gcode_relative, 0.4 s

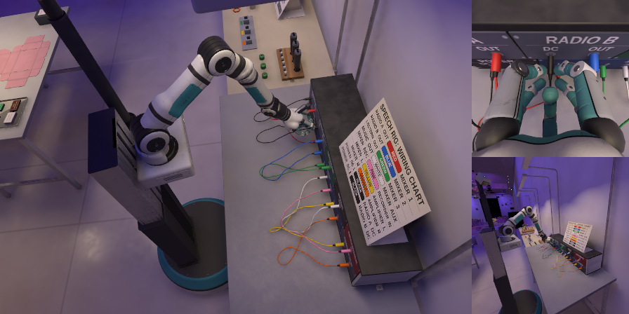R 698 90 980, 66 -12 -74, -70 -47 -54, 25, tips 0 -24 147, 23 -8 147, 10 13 146, 12 -17 93, -16 -5 146. Base. Camera 301 -763 2225, 3 54 -84, 96 -24 -13

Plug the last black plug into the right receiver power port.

G91 G1 X-1.0 Y0.1 Z-4.0 A0.0 B0.0 C0.0 S26.3
